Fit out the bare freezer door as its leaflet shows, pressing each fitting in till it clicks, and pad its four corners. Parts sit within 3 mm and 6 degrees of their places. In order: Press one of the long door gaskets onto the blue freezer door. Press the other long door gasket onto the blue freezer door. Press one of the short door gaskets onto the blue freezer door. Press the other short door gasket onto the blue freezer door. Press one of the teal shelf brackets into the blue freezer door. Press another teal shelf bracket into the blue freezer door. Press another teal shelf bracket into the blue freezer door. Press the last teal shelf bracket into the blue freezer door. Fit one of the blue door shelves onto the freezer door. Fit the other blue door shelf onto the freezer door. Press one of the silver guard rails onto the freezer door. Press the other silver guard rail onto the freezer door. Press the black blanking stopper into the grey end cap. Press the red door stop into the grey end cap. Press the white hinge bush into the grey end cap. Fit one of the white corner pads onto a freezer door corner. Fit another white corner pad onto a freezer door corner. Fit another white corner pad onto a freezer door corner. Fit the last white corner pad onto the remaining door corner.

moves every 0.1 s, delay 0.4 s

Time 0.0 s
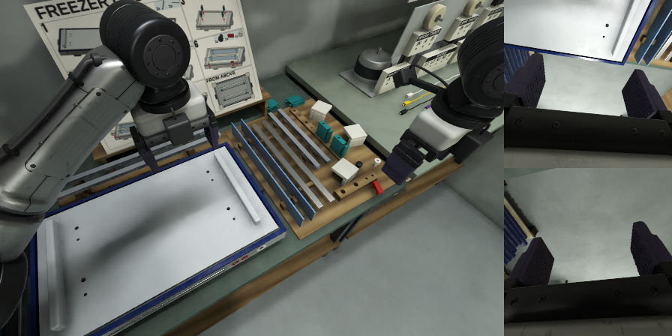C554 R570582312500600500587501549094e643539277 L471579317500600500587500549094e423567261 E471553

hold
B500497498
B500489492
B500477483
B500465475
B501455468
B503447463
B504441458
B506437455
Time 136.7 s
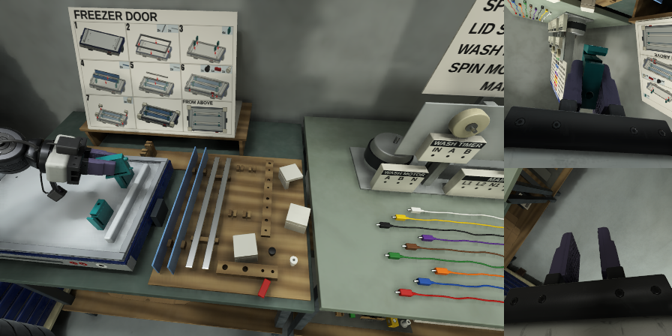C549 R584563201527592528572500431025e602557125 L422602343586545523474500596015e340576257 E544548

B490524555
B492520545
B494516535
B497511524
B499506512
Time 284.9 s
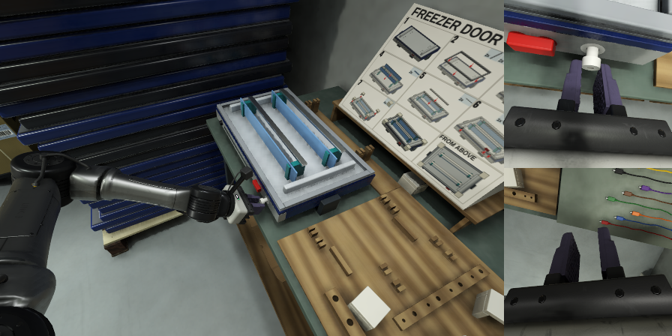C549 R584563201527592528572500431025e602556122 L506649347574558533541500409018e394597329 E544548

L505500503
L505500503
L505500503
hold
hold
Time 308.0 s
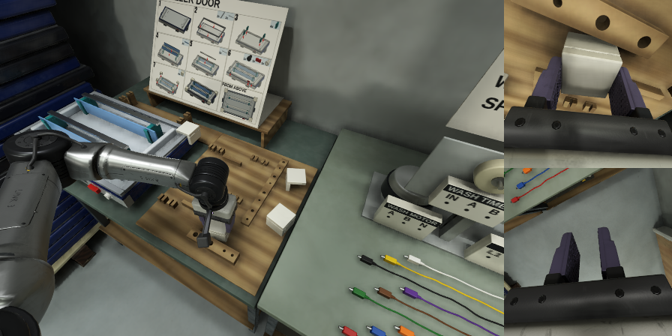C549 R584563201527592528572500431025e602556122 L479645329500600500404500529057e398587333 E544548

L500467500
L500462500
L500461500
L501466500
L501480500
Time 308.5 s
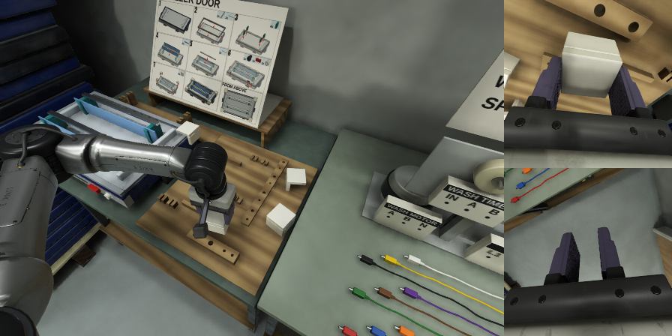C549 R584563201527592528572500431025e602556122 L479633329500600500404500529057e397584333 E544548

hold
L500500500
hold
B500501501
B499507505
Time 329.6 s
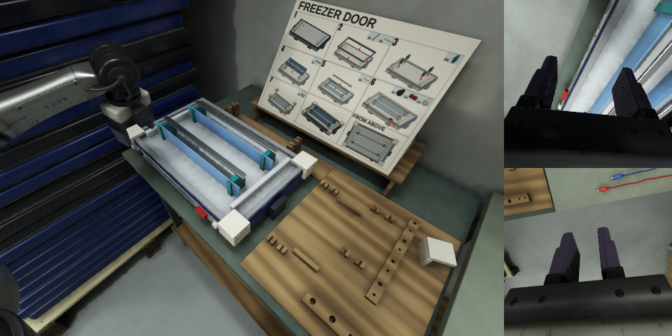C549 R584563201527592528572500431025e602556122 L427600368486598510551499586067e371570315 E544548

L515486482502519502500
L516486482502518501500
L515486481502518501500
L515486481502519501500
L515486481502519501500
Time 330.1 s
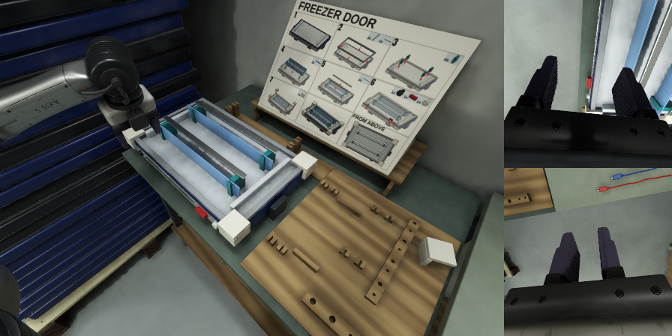C549 R584563201527592528572500431025e602556122 L434593359487598517576499565067e371569315 E544548

L515486481502519501500
L515487481501519501500
L516487481502519501500
L516486480502519500500
L515486480502519500500
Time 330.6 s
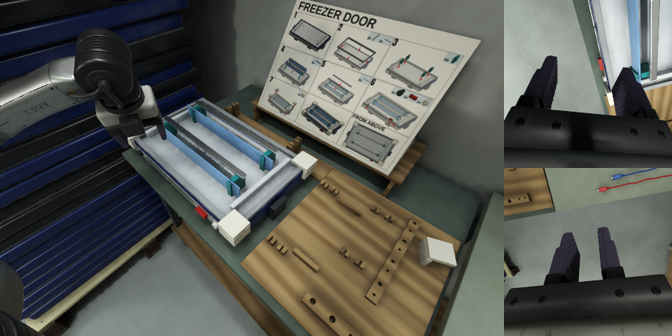C549 R584563201527592528572500431025e602556122 L443585348493596526595499531067e373569317 E544548

L515487479502519500500
L515487479502519500500
L515486479502519500500e512496508
L515485479502519499500e512494508
L515486478502519499500e511494508
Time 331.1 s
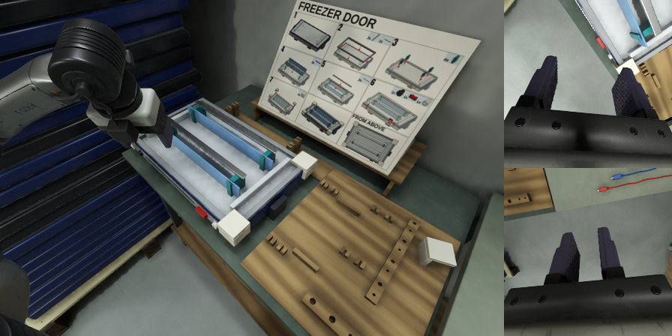C549 R584563201527592528572500431025e602556122 L451577337502595531600499496067e377569321 E544548

L515486477502519499500
L516486477502518499500
L515487478502518499500
L514488479501518499500
L513489481501516499500
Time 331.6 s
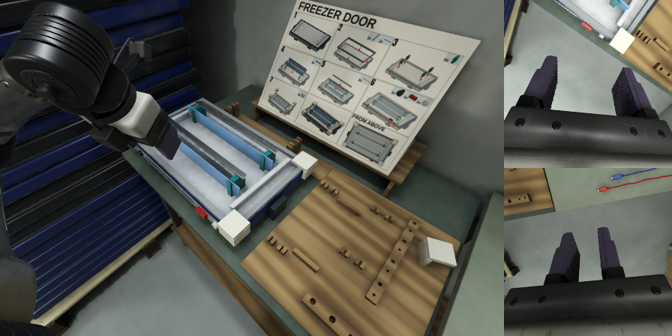C549 R584563201527592528572500431025e602556122 L459570326514594532592500461067e383567325 E544548

L511490485501513499500
L506494491
L502498497500502500500
hold
hold
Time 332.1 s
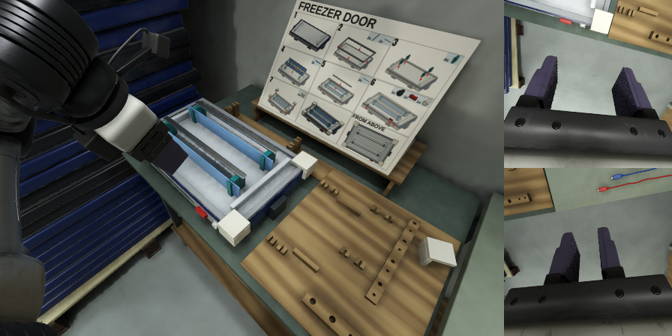C549 R584563201527592528572500431025e602556122 L467563315525592529577500436067e392563331 E544548

B500500501
B500503508
B500509520
B500516535
B501522549
B502527561
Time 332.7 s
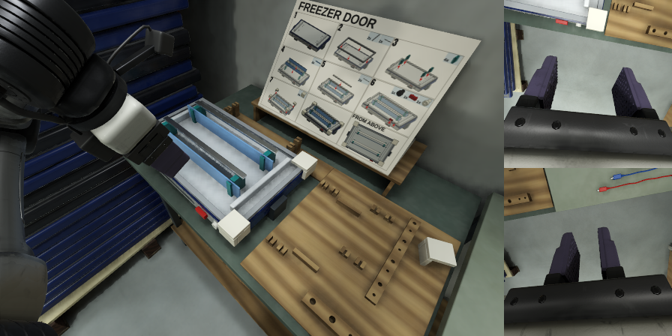C549 R584563201527592528572500431025e602556122 L468562313527592528572500431067e395562332 E544548

B503531568
L499500500 B505533572
B507533573
B508531571
B509528566
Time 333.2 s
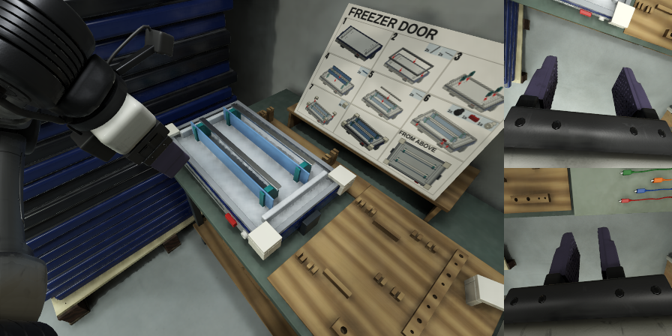C549 R584563201527592528572500431025e602556122 L468562313527592528573500431067e395562332 E544548

B509524557
B508519546
B506513532
B504507518
hold
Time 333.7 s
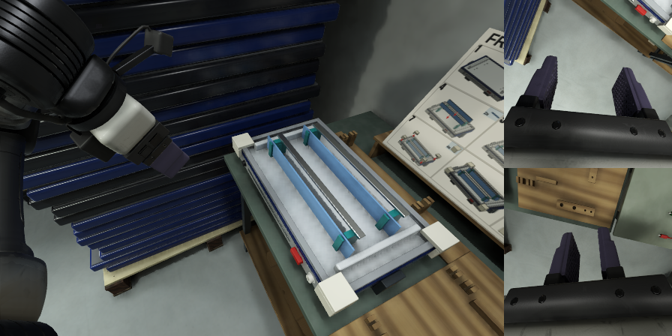C549 R584563201527592528572500431025e602556122 L468562313527592528572500431067e395563332 E544548

hold
hold
hold
hold
hold
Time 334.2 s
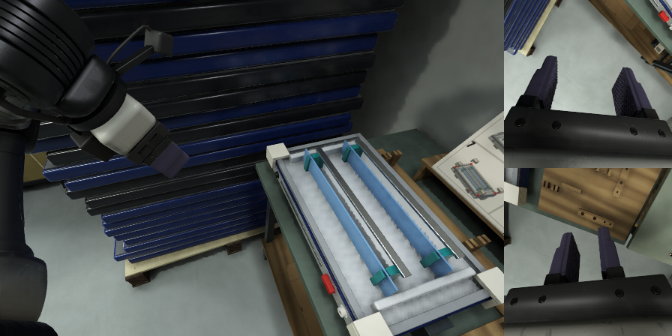C549 R584563201527592528572500431025e602556122 L468562313527592528572500431067e395563332 E544548

hold
R508508499499496501540
R517516499498491502540
R525523498497487502540
R529527497497484502540
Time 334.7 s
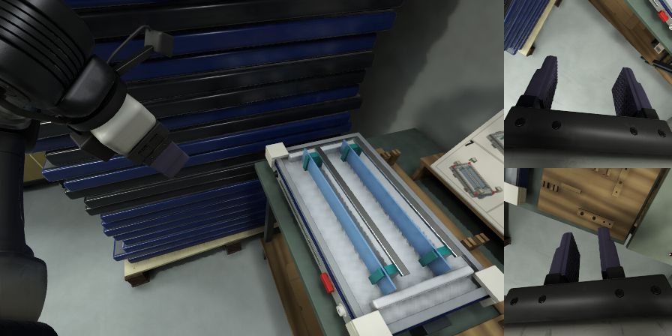C549 R584563201527592528572500431025e602556122 L468562313527592528572500431067e395563332 E544548

R531530497496482502535
R533531497496482502500
R533531497496482502500
R533531497496482502500
R532532497495482501500
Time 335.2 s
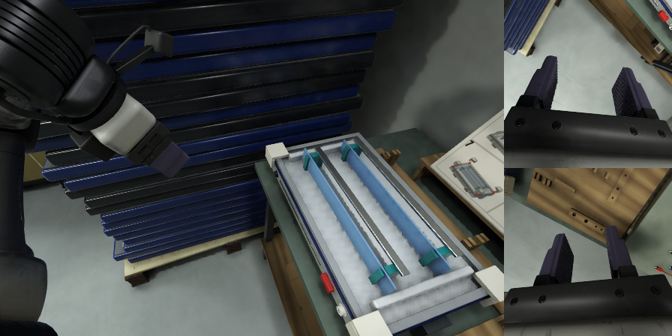C549 R593572200519594529583500445046e599564115 L468562313527592528572500431067e395563332 E544548

R532532497495482501500
R531531497495482500500
R532531496495482500500
R532532496495482500500
R533532497495482499500
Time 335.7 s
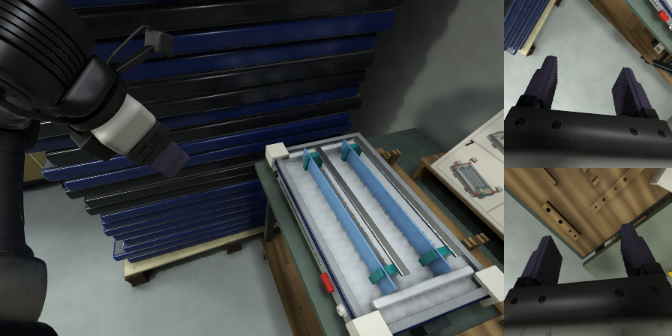C549 R609587199506596526596501472072e596569110 L468562313527592528572500431067e395563332 E544548

R533532497495482499500
R533531497495482499500
R533531496495482498500
R533531496496482498500e510501516
R534532497496482498500e511501519 Le498499499
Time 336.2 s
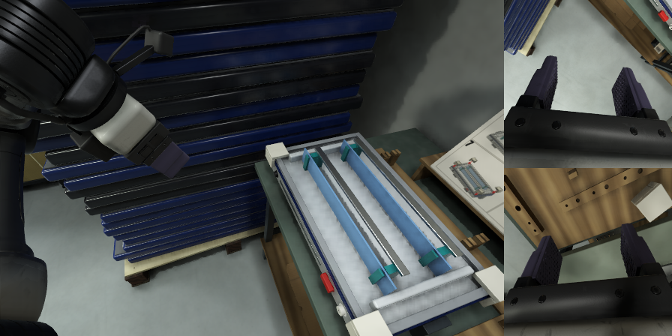C549 R628606197498599516600501509072e599571114 L468562313527592528572500431067e395563332 E544548

R534531498495482497500
R532529498496483497500
R528526497497485497500
R521521497497488497500
R515517499498491497500
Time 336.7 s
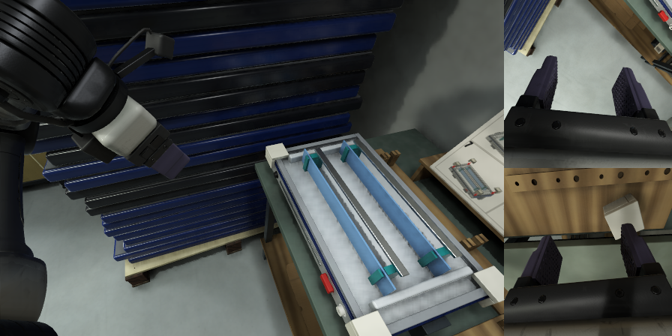C549 R646624194495600507591501542072e604573122 L468562313527592528572500431067e394562332 E544548

R510517500499495498500
R507518500
R504512500
R502505500500500500500
hold
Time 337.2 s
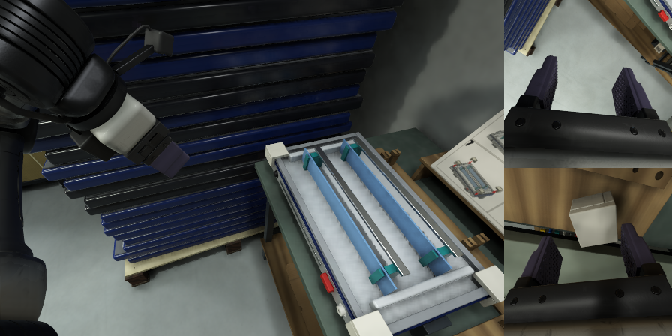C549 R659636193499600500577501563072e608575131 L468562313527592528572500431067e394562332 E544548

hold
R499504501
R499508502
R500510501500499500500
R500509500
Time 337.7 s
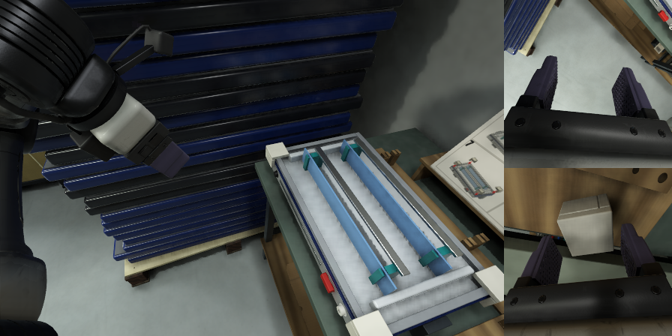C549 R661642193500600500576501565072e609577133 L468562313527592528572500431067e394562332 E544548

R500505500
hold
hold
R500500500500500500460
R500500500500500500460
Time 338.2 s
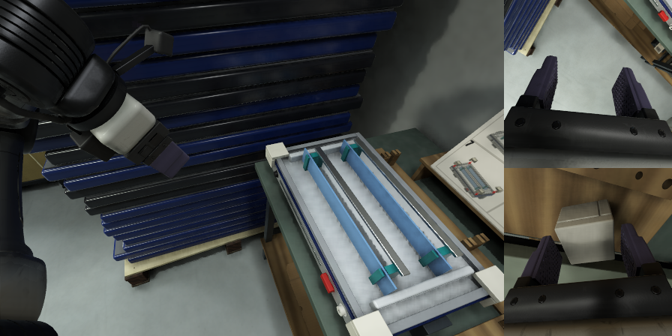C549 R661645193500600500576501565072e609578134 L468562313527592528572500431067e394562332 E544548

R500500500500500500460
hold
R500500500500500500460
R500500500500500500490
R500499500500500500490
R500494500500500500490
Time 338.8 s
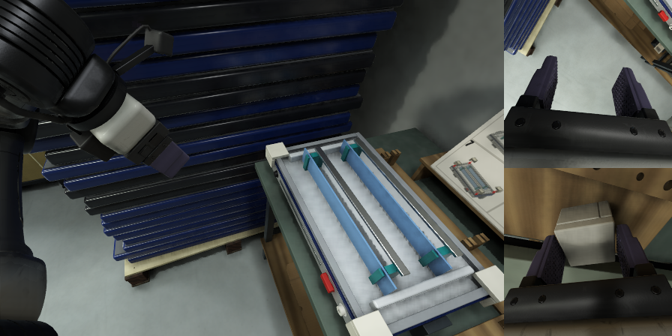C549 R661646193500600500576501565059e609578134 L468562313527592528572500431067e394562332 E544548

R500487500
R500480500
R500474500
R500468500e499489496
R500461500e500488497
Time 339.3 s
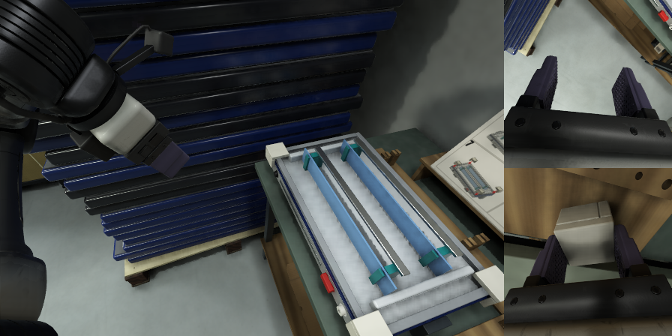C549 R661644193500600500576501565057e609578134 L468562313527592528572500431067e394562332 E544548

R501456500e498487498
R501453500
R500456500
R500465500
R500481500
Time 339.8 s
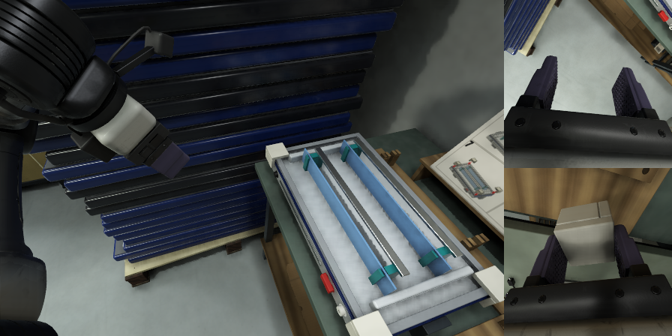C549 R661630193500600500576500565057e609574131 L468562313527592528572500431067e394562332 E544548

R500493501
hold
hold
hold
B502504506
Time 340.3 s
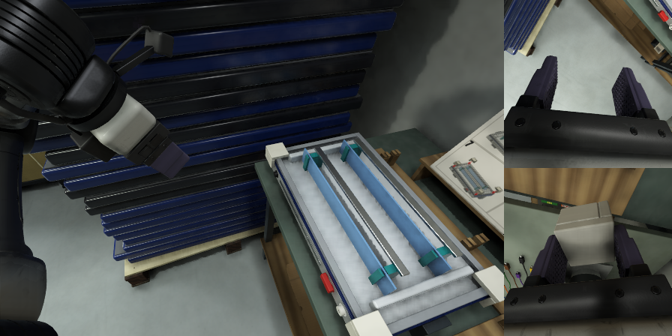C549 R661610193500600500576500565057e608569131 L468562313527592528572500431067e394562332 E544548

B506511518
B511519532
B516527544
B521533554
B526537563
B531540570
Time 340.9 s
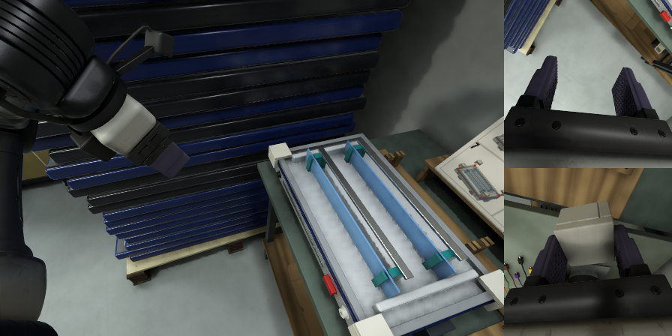C549 R662609193500600499576501565057e608569132 L468562313527592528572500431067e394562332 E544548

B535542574
B538541576
B540539577
B540535574
B540530568
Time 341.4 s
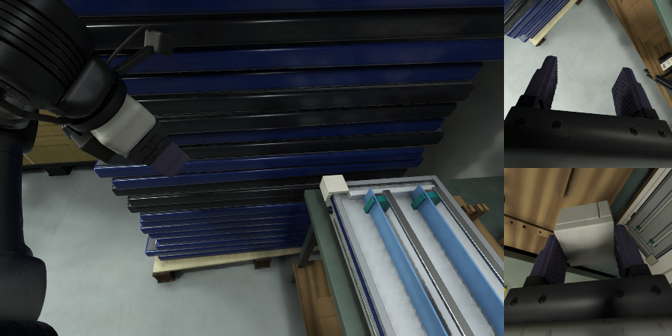C549 R661610193499600499576501565057e608569132 L468562313527592528573500431067e394562332 E544548

B537524561
B532519553
B526514543
B519510531
B511505517
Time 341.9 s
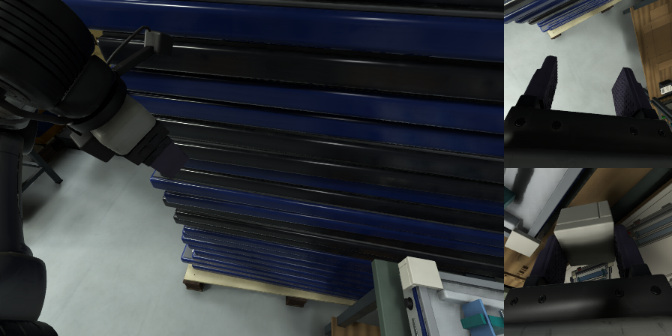C549 R661610193499600499576501565057e609569131 L468562313527592528572500431067e394562331 E544548

hold
hold
hold
hold
hold
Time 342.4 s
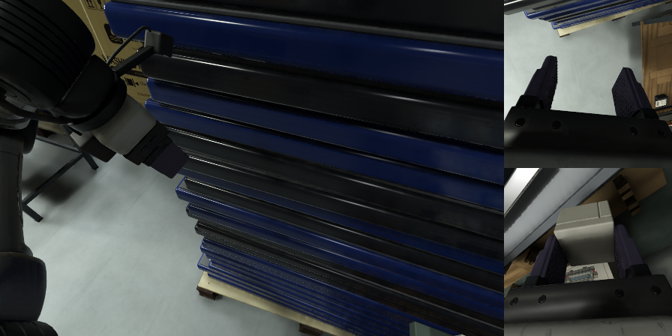C549 R661610194500600500576501565057e609569131 L468562313527592528572500431067e394562331 E544548

hold
hold
hold
hold
R502502506500505500500
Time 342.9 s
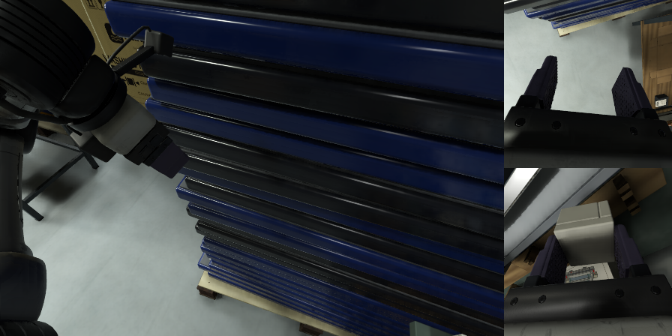C549 R661610193500600500576500565057e608569131 L468562313527592528572500431067e394562332 E544548

R504504512500509500500
R506506518500512500500
R507506521500514500500
R507506521500514500500
R506506519500512500500
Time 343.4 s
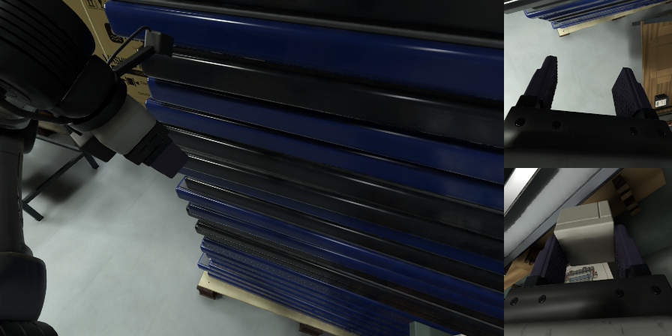C549 R661610193500600500576501565057e609569132 L468562313527592528572500431067e394562332 E544548

R505505516500512500500
R504504514500512500500
R505504515501514500500
R506506518501516499500
R507507521500517499500
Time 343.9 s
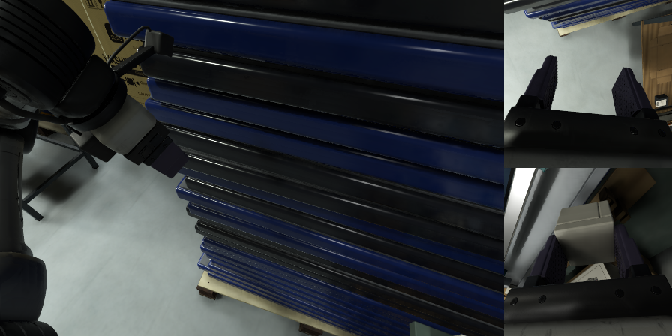C549 R665613204499600500590501543057e612569142 L468562313527592528572500431067e394562332 E544548

R507507522500517500500
R506506520500517500500e504499524
R506505518500516500500
R506504515500514500500
R505505515500512500500
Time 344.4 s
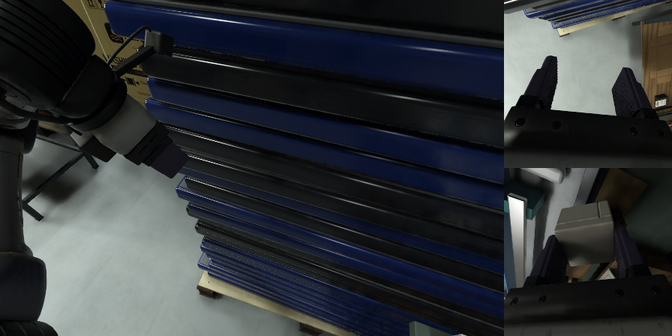C549 R668616213500600500599500517057e614570152 L468562313527592528572500431067e394562332 E544548

R505506518501512500500
R505506520501512499500
R505507518500513499500
R504507514500513500500
R502510511500510500500
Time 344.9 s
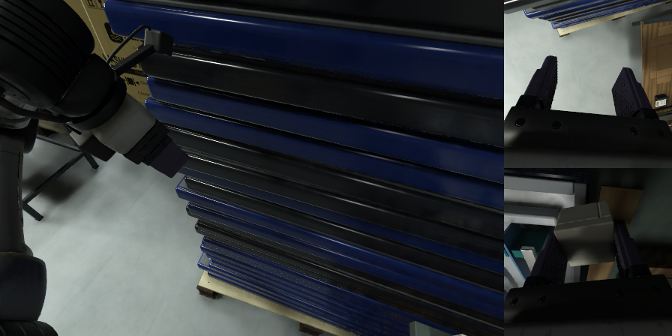C549 R671619223499600500599501489057e616571163 L468562313527592528572500431067e394562332 E544548

R499513508500506500500
R496517503500503500500
R495518499
R497512498
hold
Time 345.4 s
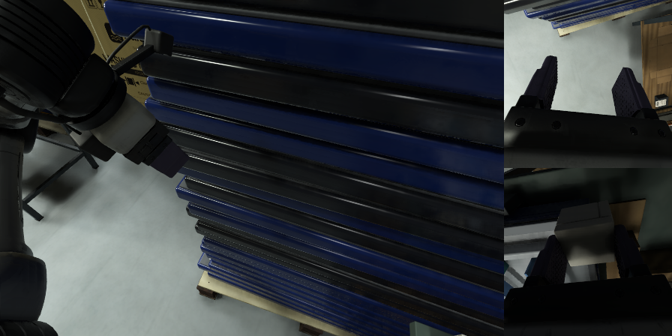C549 R673623232500600501594501467057e616573173 L468562313527592528572500431067e394562332 E544548

hold
hold
R497504498
R495508496499500500500
R495509496
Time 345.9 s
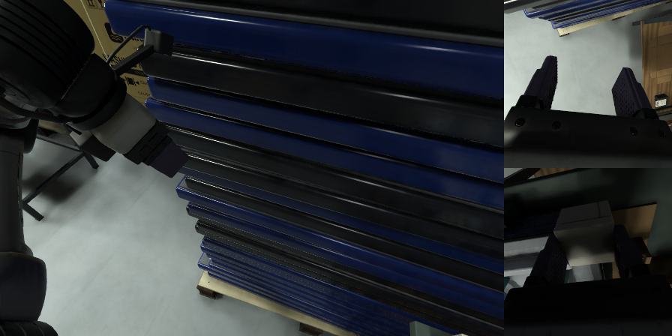C549 R672630232500600501593501465057e616576173 L468562313527592528572500431067e394562332 E544548

R497507499e500498498
R498504500e500497499
R499501499e500499498
R498501498
R498500498500500500514
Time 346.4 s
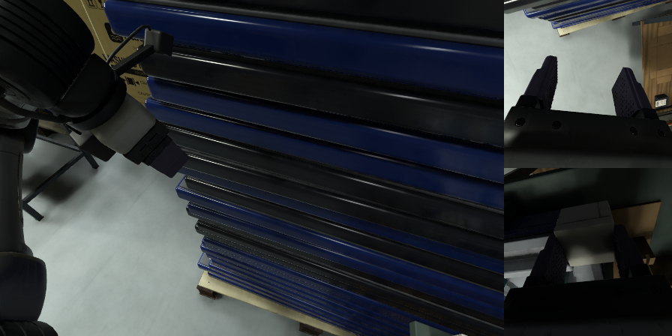C549 R670632231500600500593500464057e616577171 L468562313527592528572500431067e394562332 E544548

R498500499500500500510
R499500499
hold
hold
hold
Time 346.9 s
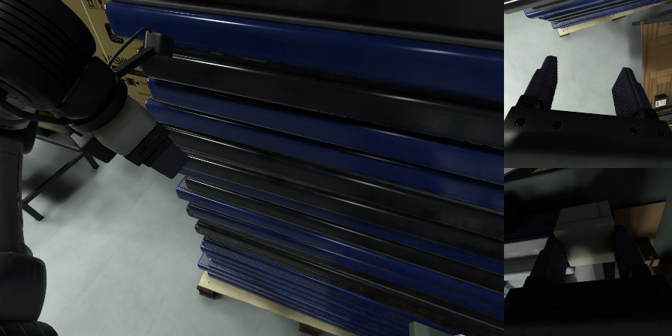C549 R669634231500600501594501465057e616577170 L468562313527592528572500431067e394562332 E544548

hold
hold
R499490500
R497479499
R495471497
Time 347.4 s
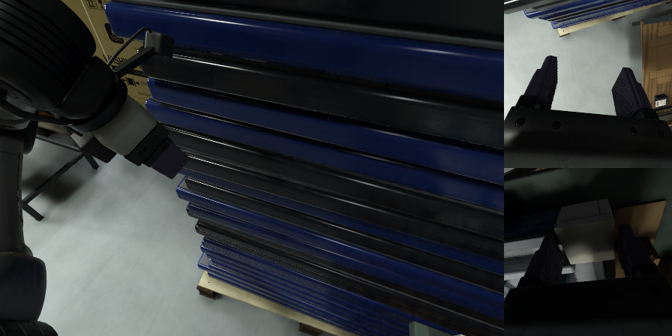C549 R669634231500600501594501465067e616577169 L468562313527592528572500431067e394562332 E544548

R492467496
R488460494
R484455493
R477455490e497479477
R469459488e496482473
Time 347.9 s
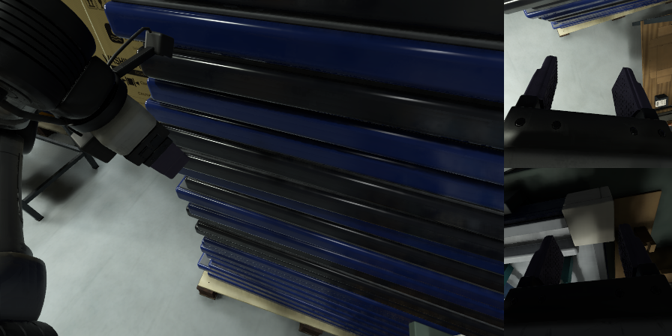C549 R667624230500600501594500465067e616574167 L468562313527592528572500431067e394562332 E544548

R461473484
R456487482
R456497481
R460500482
R467500485
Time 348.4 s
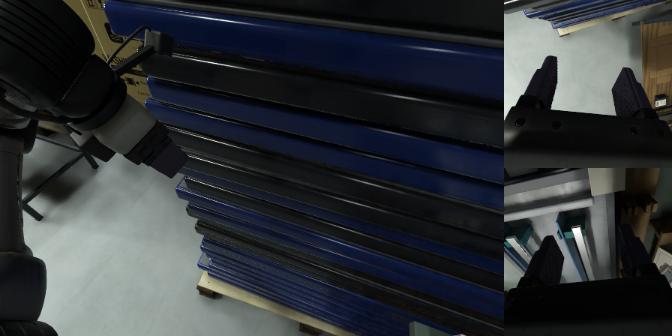C549 R655602225500600501594500465067e615564156 L468562313527592528572500431067e394562332 E544548

R475500489
R486501494
hold
hold
hold
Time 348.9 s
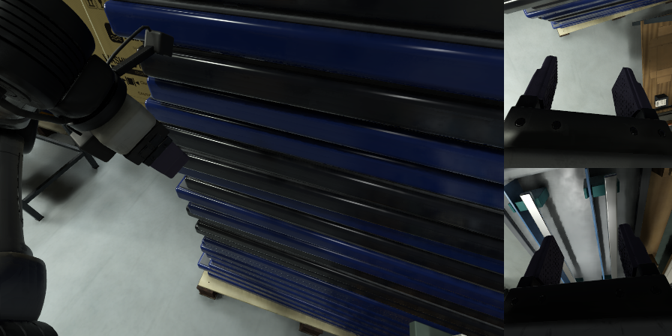C549 R635600216500600501594500465067e611565139 L468562313527592528572500431067e394562332 E544548

E495500
E479500
E454500
E425500
E397501
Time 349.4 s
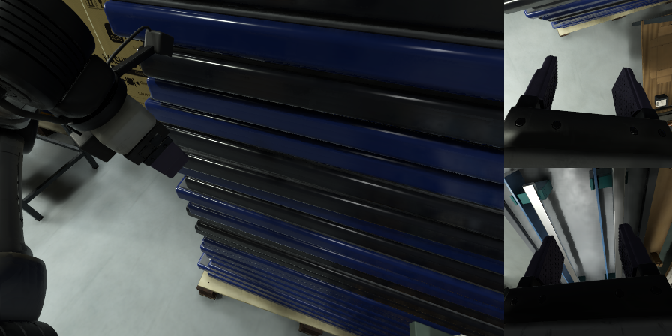C549 R632600215500600501594500465067e610566137 L468562313527592528573500431067e394562332 E544548

E373501
E353501
E338501
E330501
E328501
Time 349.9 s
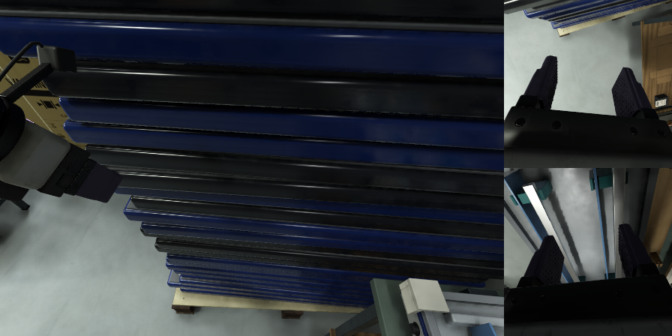C549 R630600259499600500600501498067e635566179 L443562298516592535591500459067e366562291 E524548

E333501
E345501
E362501
E385501
E412501
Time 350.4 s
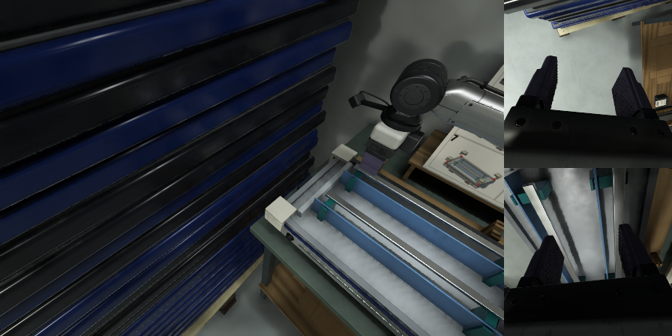C549 R571600343499600500572501569067e632565289 L412562237486592536593500535067e363562178 E479549

E443500
hold
hold
hold
hold
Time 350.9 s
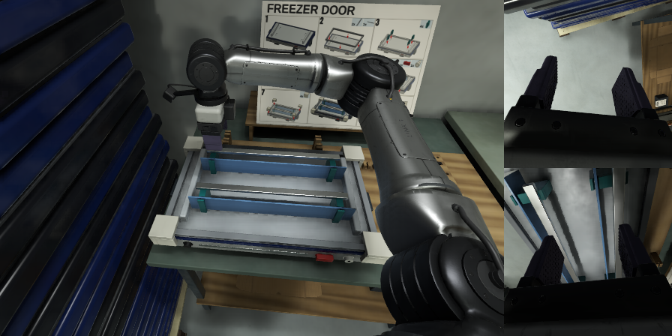C549 R475600361500600499505501600067e556565363 L431562174465592517544500590067e436562098 E436549

hold
hold
hold
hold
hold
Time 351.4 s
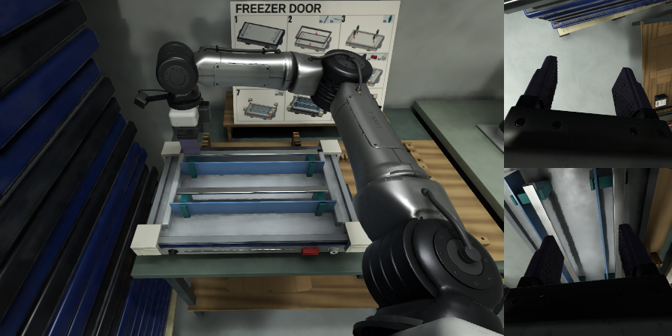C549 R466600359500600499498501600067e547565367 L435562170464592515537500593067e445562094 E432549

hold
hold
hold
hold
hold
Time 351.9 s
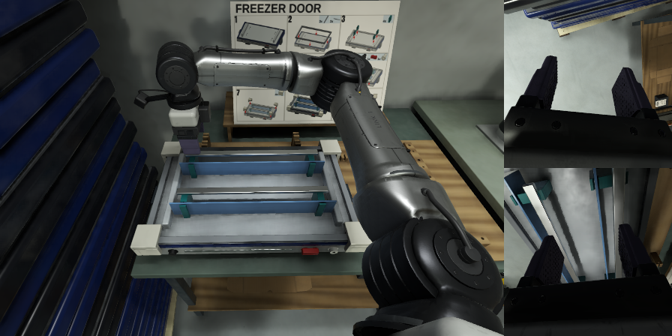C549 R466600359500600499498501600067e547565367 L435562170464592515537500593067e445562094 E432549

done
